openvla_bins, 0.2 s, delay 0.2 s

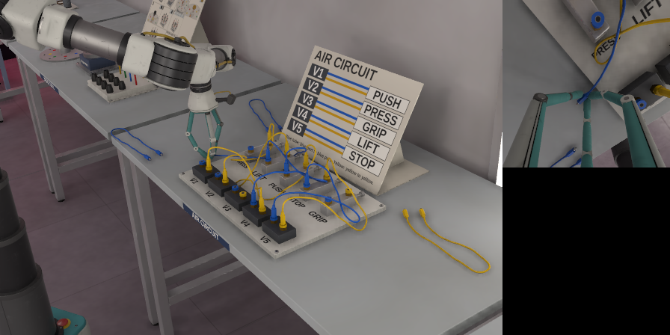R -120 -37 1938, 9 88 47, -61 42 -67, 7, tips 0 -13 199, 7 5 198, -5 5 198. Base. Camera 902, -7 -88 -48

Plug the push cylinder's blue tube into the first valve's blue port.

119 124 142 135 122 138 1 128 126 129 124 131 128 134 130 126 128 128 128
